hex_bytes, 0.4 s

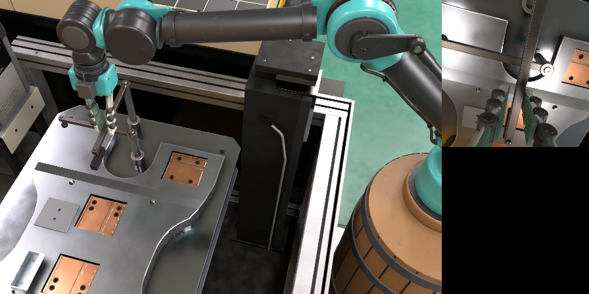R -261 816 671, -2 99 -10, 97 0 -23, 19. Camera 990, 0 80 60, 100 0 0

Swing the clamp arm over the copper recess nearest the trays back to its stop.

8097747F98197E38EED77
